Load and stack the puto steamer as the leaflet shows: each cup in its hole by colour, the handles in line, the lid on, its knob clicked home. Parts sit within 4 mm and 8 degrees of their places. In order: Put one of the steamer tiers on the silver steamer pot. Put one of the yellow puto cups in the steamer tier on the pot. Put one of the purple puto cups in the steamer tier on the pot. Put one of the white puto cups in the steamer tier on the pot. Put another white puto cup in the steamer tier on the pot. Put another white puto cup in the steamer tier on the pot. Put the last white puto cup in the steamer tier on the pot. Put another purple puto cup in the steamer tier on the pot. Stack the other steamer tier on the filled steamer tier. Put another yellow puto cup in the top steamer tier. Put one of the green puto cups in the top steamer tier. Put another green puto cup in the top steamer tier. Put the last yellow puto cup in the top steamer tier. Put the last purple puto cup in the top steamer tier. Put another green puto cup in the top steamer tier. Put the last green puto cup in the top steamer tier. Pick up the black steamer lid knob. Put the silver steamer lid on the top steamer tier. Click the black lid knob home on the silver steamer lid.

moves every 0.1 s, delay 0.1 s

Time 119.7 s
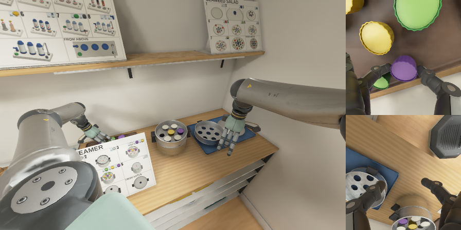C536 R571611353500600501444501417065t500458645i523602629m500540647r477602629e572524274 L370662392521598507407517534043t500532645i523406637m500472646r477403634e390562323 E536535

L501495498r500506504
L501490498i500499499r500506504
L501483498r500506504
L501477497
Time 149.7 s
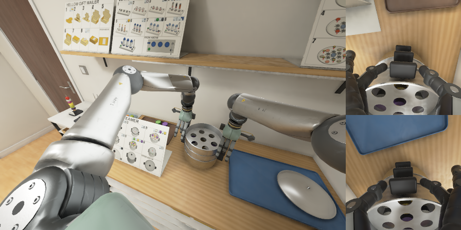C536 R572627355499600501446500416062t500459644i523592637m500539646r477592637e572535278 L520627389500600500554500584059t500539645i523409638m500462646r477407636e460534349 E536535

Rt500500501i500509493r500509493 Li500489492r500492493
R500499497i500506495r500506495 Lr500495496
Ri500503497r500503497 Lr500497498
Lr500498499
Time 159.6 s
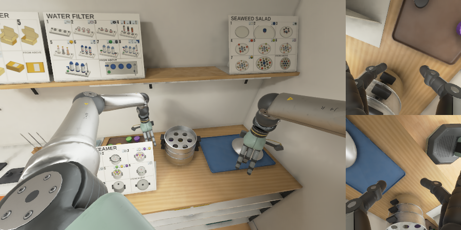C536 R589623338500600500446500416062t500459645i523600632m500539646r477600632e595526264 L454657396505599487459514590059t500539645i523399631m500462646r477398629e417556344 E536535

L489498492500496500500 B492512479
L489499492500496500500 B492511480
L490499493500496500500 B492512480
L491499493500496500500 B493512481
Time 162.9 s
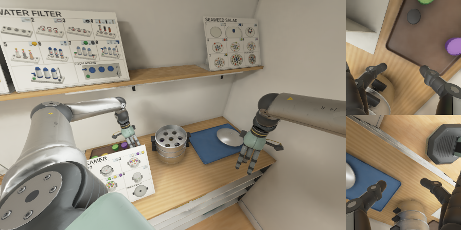C536 R589623338500600500446500416062t500459645i523600632m500539646r477600632e595526265 L425659385509599488435515574059t500539645i523399631m500462646r477398629e394559328 E536535

L474502494500495500500
L474502495500494500500
L473503495500494500500
L472504494500494500500
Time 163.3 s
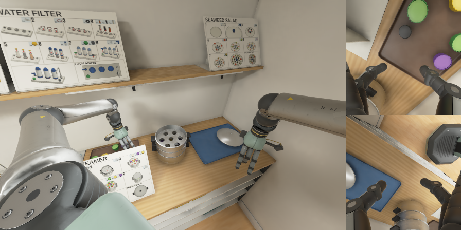C536 R589623338500600501446500416062t500459645i523600632m500539646r477600632e595526265 L414660383511599489429515568059t500539645i523399631m500462646r477398629e390559324 E536535

L472505494500494500500
L472504494500494500500
L472504495500494500500
L472504495500494500500
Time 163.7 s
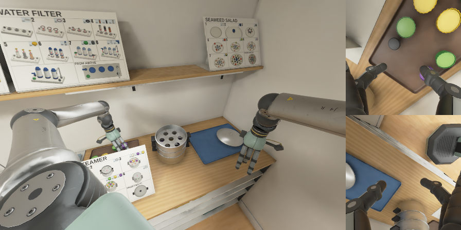C536 R589623338500600500446500416062t500459645i523600632m500539646r477600632e595526265 L400663381512599490422516561059t500539645i523399631m500462646r477398629e387560321 E536535

L473504495500494500500
L474505494500494500500
L476506494500495499500
L478506495500495500500
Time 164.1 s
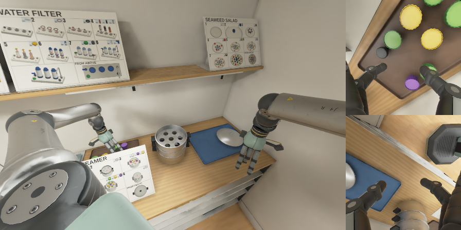C536 R589623338500600500446500416062t500459645i523600632m500539646r477600632e595526265 L390666380513599490418517554059t500539645i523399631m500462646r477398629e386561319 E536535

L480506495501495500500
L481507494500495500500
L482508495500496500500
L486509497501496500500
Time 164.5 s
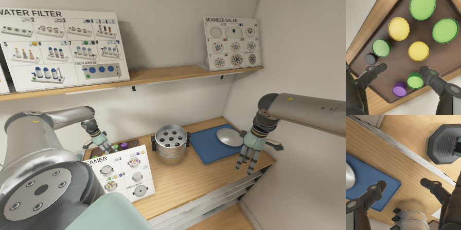C536 R589623338500600501446500416062t500459645i523600632m500539646r477600632e595526265 L380670378515599491414517548059t500539645i523399631m500462646r477398629e387561320 E536535

L488510496500496500500
L492511497500497500500
L494511498500497500500
L497511498
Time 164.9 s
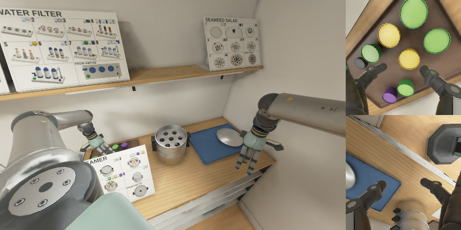C536 R589623338500600500446500416062t500459645i523600632m500539646r477600632e595526265 L376675378515598492412518544059t500539645i523399631m500462646r477398629e389563322 E536535

L499510498501499500500
L500511498
L500511497
L501511498
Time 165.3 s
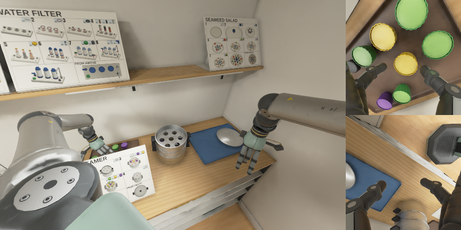C536 R589623338500600500446500416062t500459645i523600632m500539646r477600632e595526265 L375680377516598492411518542059t500539645i523399631m500462646r477398629e390564323 E536535

L501508499
L501505499
hold
hold
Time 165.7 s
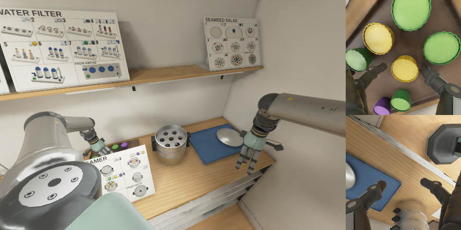C536 R589623338500600500446500416062t500459645i523600632m500539646r477600632e595526265 L375684377516598492411517542059t500539645i523399631m500462646r477398629e391565324 E536535

L500498498
hold
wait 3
L501498500
hold
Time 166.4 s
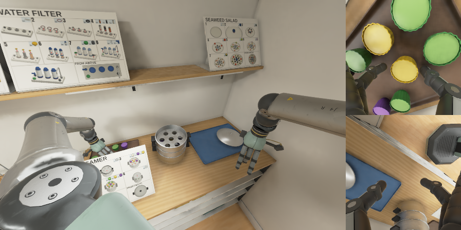C536 R589623338500600500446500416062t500459645i523600632m500539646r477600632e595526265 L375684377516598492411517542059t500539645i523399631m500462646r477398629e391565325 E536535

hold
hold
L499498497
L497498496
hold
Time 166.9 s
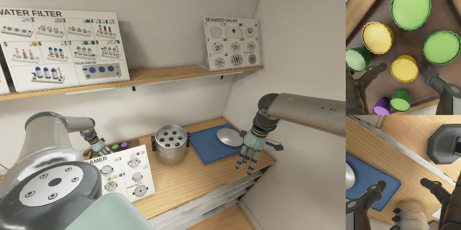C536 R589623338500600500446500416062t500459645i523600632m500539646r477600632e595526265 L375684377516598492411517542059t500539645i523399631m500462646r477398629e391565324 E536535

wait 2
Lt500497500i500498498m500503500
Lt500495500m500505500
hold
Lt500495500m500505500
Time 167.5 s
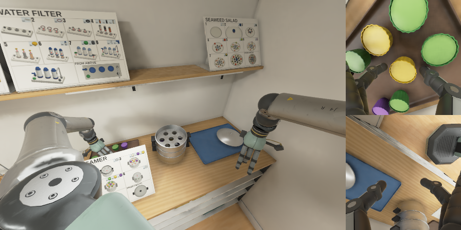C536 R589623338500600500446500416062t500459645i523600632m500539646r477600632e595526265 L374684377516598492411517542054t500537645i523399631m500465646r477398629e391565324 E536535

Lt500495500m500505500
Lt500499500i500498498m500502500
Lt500496500i500500499m500507499r500502502
Lt500495500i500503502m500507499r500505504
Lt500495499i500503503r500506505
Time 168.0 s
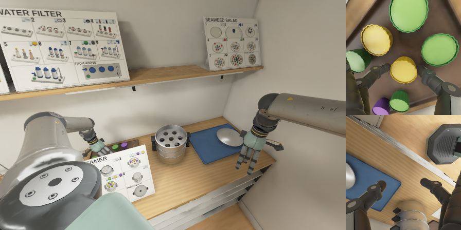C536 R589623338500600500446500416062t500459645i523600632m500539646r477600632e595526265 L374684377516598492411517542043t500532645i523404635m500471646r477401632e391565324 E536535

Lt500495499i500502502m500506499r500505504
Lt500495499r500506505
Li500501501
hold
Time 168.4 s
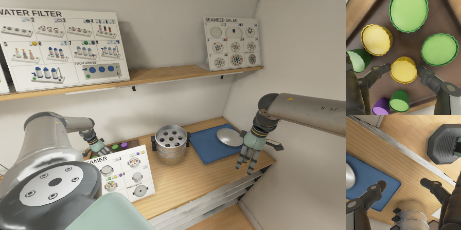C536 R589623338500600500446500416062t500459645i523600632m500539646r477600632e595526265 L374684377516598492411517542042t500531645i523406636m500471646r477407637e391565324 E536535

L501497498r500500499
L501496498
L500492499
L500489499
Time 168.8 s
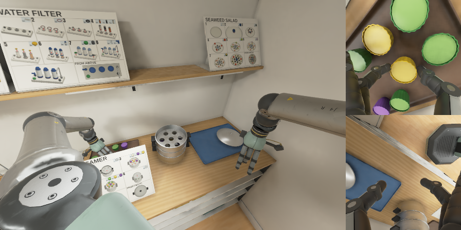C536 R589623338500600500446500416062t500459645i523600632m500539646r477600632e595526265 L374682377516599493411517542042t500531645i523406636m500471646r477410639e391565324 E536535

L500486499
L501485499
L501485498t500496499
L503486498500499500500
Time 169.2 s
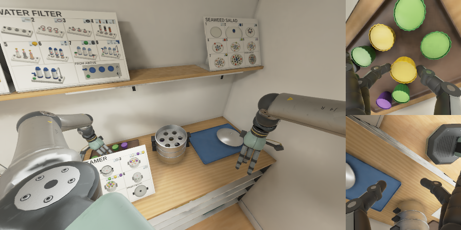C536 R589623338500600500446500416062t500459645i523600632m500539646r477600632e595526265 L374677377516599493411517542042t500531645i523406636m500471646r477410640e389563322 E536535

L505486498
L507485498500498500500
L510485498
L514486499500498500500
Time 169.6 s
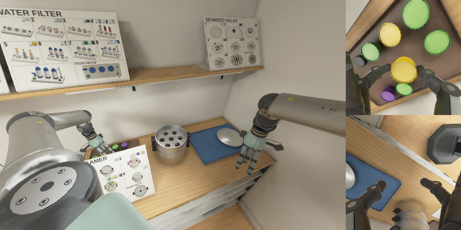C536 R589623338500600500446500416062t500459645i523600632m500539646r477600632e595526265 L377671377516599493410517540042t500531645i523406636m500471646r477410640e386561318 E536535

L519487499499498500500
L523486499499498500500
L528486500500497500500
L531487501500497499500
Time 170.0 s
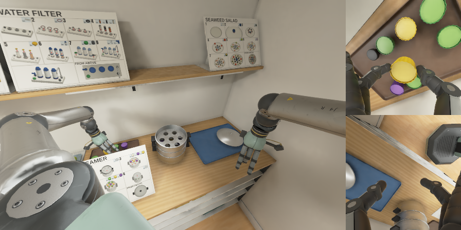C536 R589623338500600500446500416062t500459645i523600632m500539646r477600632e595526265 L387666378516599493409517537042t500531645i523406636m500471646r477410640e384560315 E536535

L533488501500498499500
L535488500500498500500r500496497
L538487499500498500500
L539487498500498499500
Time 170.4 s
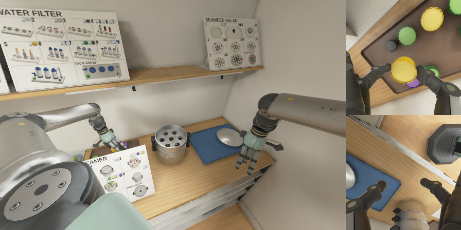C536 R589623338500600500446500416062t500459645i523600632m500539646r477600632e595526265 L402661379516598494407517534042t500531645i523406636m500471646r477410640e383559315 E536535

L540487497499498499500
L542486497500498499500
L543487497
L541488498500499499500
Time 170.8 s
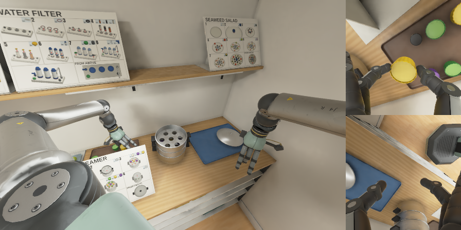C536 R589623338500600500446500416062t500459645i523600632m500539646r477600632e595526265 L420656378517598494407518531042t500531645i523406636m500471646r477410639e384559316 E536535

L541488499
L541487498
L541486496499501500500
L539486494499502499500
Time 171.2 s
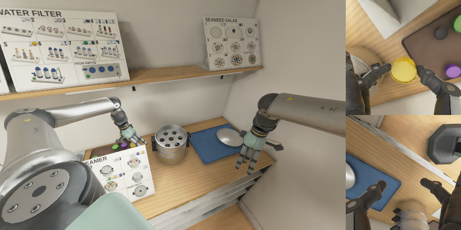C536 R589623338500600500446500416062t500459645i523600632m500539646r477600632e595526265 L438651378518598494407519531042t500531645i523406636m500471646r477410639e388558322 E536535

L537486492500502499500
L534485491500503499500
L533485490500504499500
L531485491500505500500
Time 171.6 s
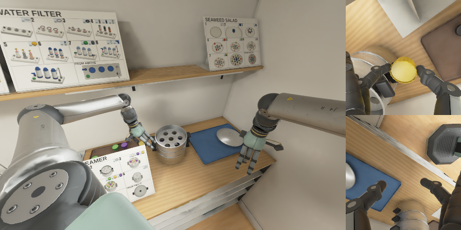C536 R589623338500600500446500416062t500459645i523600632m500539646r477600632e595526265 L455644374518598493409520536042t500531645i523406636m500471646r477410639e392558326 E536535

L530485491500506500500
Re497502503 L529484492500507499500e516494515
L528485493499508499500
L527485495500510500500
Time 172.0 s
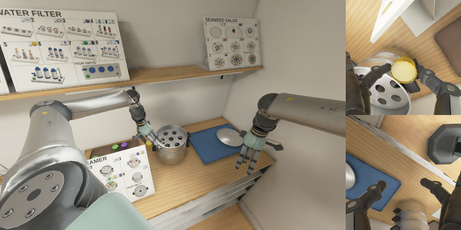C536 R589623338500600500446500416062t500459645i523600632m500539646r477600632e595526265 L466639372518598490413520544042t500531645i523406636m500471646r477410639e398556331 E536535

L526487496500511500500
L527487499500512500500e524490517
L527490501499513500500e527487519
L526493503500514500500e528487517
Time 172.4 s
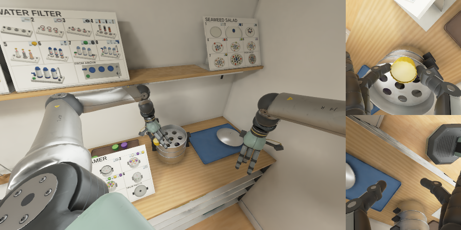C536 R588623338500600500446500416062t500459645i523600632m500539646r477600632e595526265 L477634372516598487422520559042t500531645i523406636m500471646r477410639e407552338 E536535

L527498504500514500500e531486517
L526500507500514500500e534485516
L527502509500514499500e538482515
L526505511500514500500e539487514
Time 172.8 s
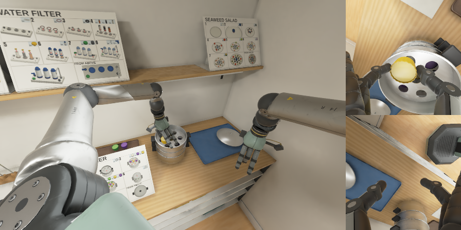C536 R588622338500600500446500416062t500459645i523600632m500539646r477600632e595526265 L489634375513598483437521574042t500531645i523406636m500471646r477410639e421545345 E536535

L526504512501514500500
L525505514501514500500
L524506515500514500500
L522506516500514499500
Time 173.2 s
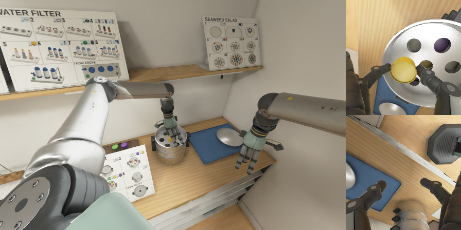C536 R588622338500600500446500416062t500459645i523600632m500539646r477600632e595526265 L499637382509598481454521586042t500531645i523406636m500471646r477410639e438543350 E536535

L521507516501513499500
L519507516501512500500
L517508515501511500500
L514509515501510500500
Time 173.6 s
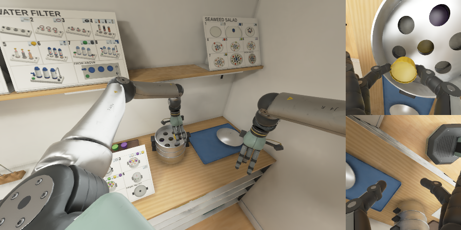C536 R588622338500600500446500416062t500459645i523600632m500539646r477600632e595526265 L508640390506598480471521593042t500531645i523406636m500471646r477410639e454545351 E536535

L510509513501509500500
L508508511501508500500
L506507508500506500500
L503505505500504500500
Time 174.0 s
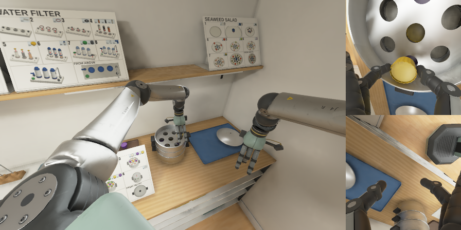C536 R588622338500600500446500416062t500459645i523600632m500539646r477600632e594526265 L511645395503598479483521596042t500531645i523406636m500471646r477410639e467548351 E536535

L501502502501503500500
L500501499
hold
hold
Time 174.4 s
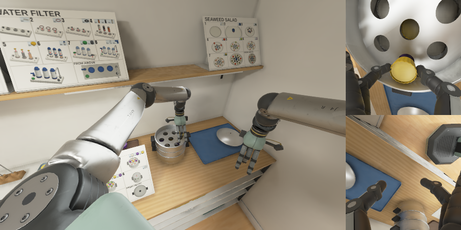C536 R588622338500600500446500416062t500459645i523600632m500539646r477600632e594526265 L512646396503598479485521597042t500531645i523406636m500471646r477410639e470549350 E536535

hold
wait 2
L499499496
hold
hold
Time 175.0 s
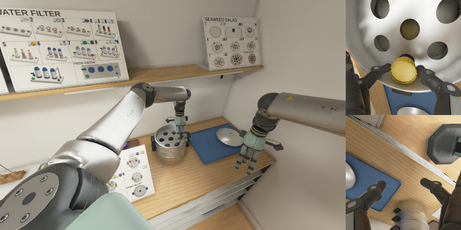C536 R588622338500600500446500416062t500459645i523600632m500539646r477600632e594526265 L512646396503598479485521597042t500531645i523406636m500471646r477410639e469549351 E536535

hold
hold
L498500498
L497501498
L497501498
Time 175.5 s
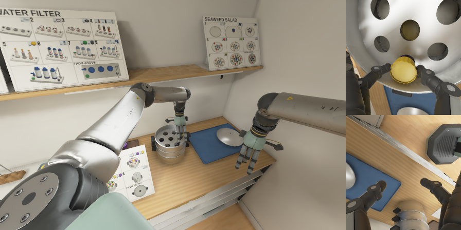C536 R588622338500600500446500416062t500459645i523600632m500539646r477600632e594526265 L511646396503598479485521597042t500531645i523406636m500471646r477410639e469549351 E536535

L499501498
L499502498
L500502497
L500501497
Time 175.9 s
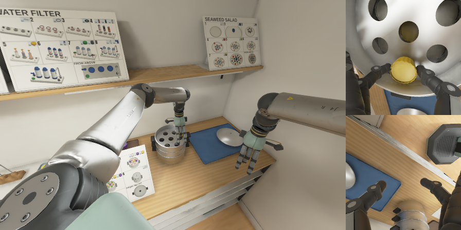C536 R588622338500600500446500416062t500459645i523600632m500539646r477600632e594526265 L511648396503598479485521597042t500531645i523406636m500471646r477410639e469550351 E536535

L500501498
hold
hold
hold
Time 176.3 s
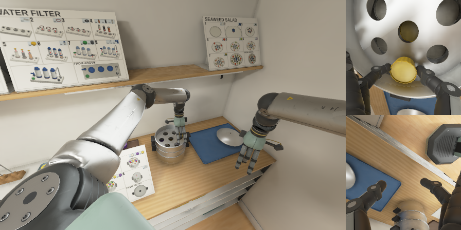C536 R588622338500600500446500416062t500459645i523600632m500539646r477600632e594526265 L511648397503598479485521597042t500531645i523406636m500471646r477410639e469551351 E536535

Lt500498500m500503500r500497498
Lt500501500m500501500r500499500
Lm500499500
Lt500501500
Lt500501500m500499500r500501501
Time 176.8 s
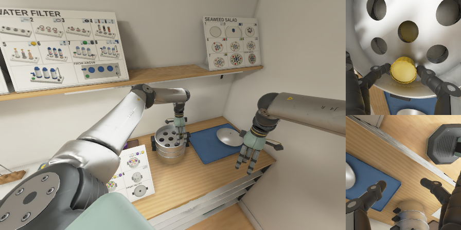C536 R588622338500600500446500416062t500459645i523600632m500539646r477600632e594526265 L511648397503598479485521597045t500532645i523406636m500470647r477410639e469551351 E536535

Lt500502500m500499500r500502502
Lt500505500m500495500r500501501
Li500496497r500494495
Lt500503500i500494495r500490493
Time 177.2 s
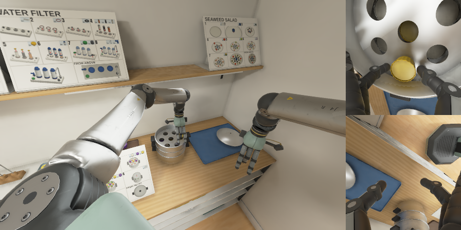C536 R588622338500600500446500416062t500459645i523600632m500539646r477600632e594526265 L511648397503598479485521597052t500536645i523404635m500466647r477410639e469551351 E536535

Lr500493495
Lt500501500i500496496r500494496
Li500496496r500492493
hold
Lr500493494
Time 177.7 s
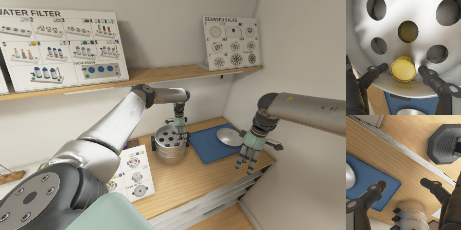C536 R588622338500600500446500416062t500459645i523600632m500539646r477600632e594526265 L511648397503598479485521597054t500537645i523403634m500465647r477403634e469551351 E536535

Li500496496r500493494
L500497498t500502500m500497500r500496496
L499495498
L499491499500499500500
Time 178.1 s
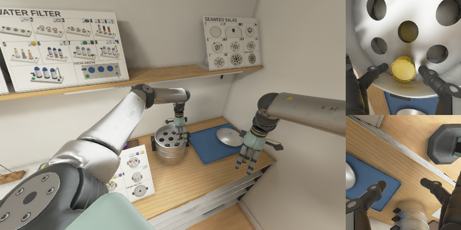C536 R588622338500600500446500416062t500459645i523600632m500539646r477600632e594526265 L511648397503598479485521597056t500537645i523403634m500464647r477398630e469550351 E536535

L499488499500498500500i500496497m500499500
L498486497500497500500
L496486494500496500500
L494488491500494500500i500496496
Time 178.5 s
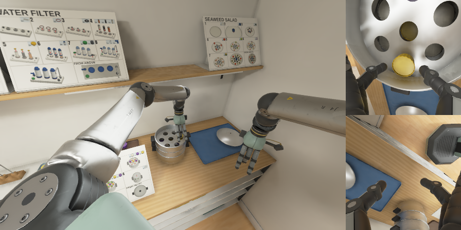C536 R588622338499600500446500416062t500459645i523600632m500539646r477600632e594526265 L510643397504598479482521596058t500538645i523401633m500463647r477398629e466547351 E536535

L493489486500492500500
L490491482500490500500i500496497
L489492480500488500500i500498498
L487493478500487500500i500496497
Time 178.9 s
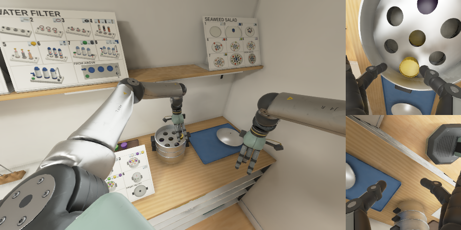C536 R588622338499600500446500416062t500459645i523600632m500539646r477600632e594526265 L507639392506598481469520593058t500538645i523399631m500463647r477398629e452545351 E536535

L484494478500486500500
L480493479499485500500i500499499
L477493480499484500500
L475494482500484500500i500499499
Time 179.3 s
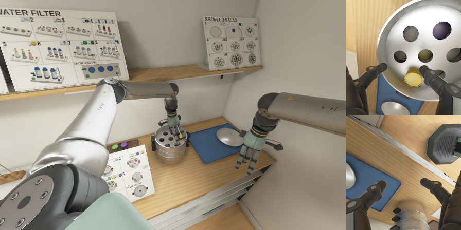C536 R588622338499600500446500416062t500459645i523600632m500539646r477600632e595526265 L499637383510598482450521584058t500538645i523399630m500463647r477398629e434545349 E536535

L473495483500484500500
L471497485500484500500
L468500488500485500500
L465503490500485500500
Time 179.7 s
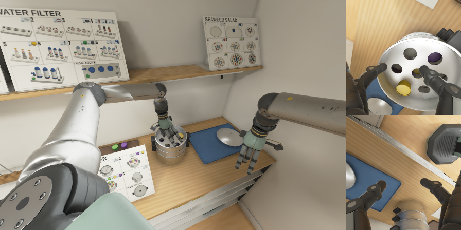C536 R588622338499600500446500416062t500459645i523600632m500539646r477600632e595526265 L487635377514598486431520569058t500538645i523399631m500463647r477398629e416548343 E536535

L465505491500485501500
L464507492500486501500
L462509494500488500500
L460511496500488500500
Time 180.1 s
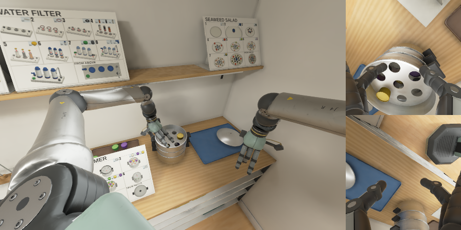C536 R588622338499600500446500416062t500459645i523600632m500539646r477600632e595526265 L472638374517598489417520553058t500538645i523399631m500463647r477398629e402553335 E536535

L459512497500489501500
L458512498500491501500
L458511500500493500500
L457511501500493500500
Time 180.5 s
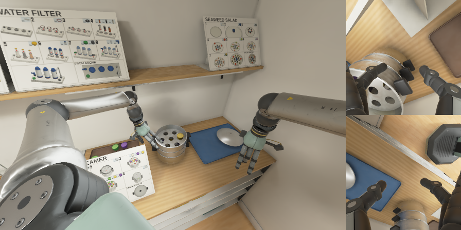C536 R589622338500600500446500416062t500459645i523600632m500539646r477600632e595526265 L453644374518598492410519540058t500538645i523399631m500463647r477398629e391557325 E536535

L456512501500494501500
L455512501500496501500
L456510501500497501500
L456510500
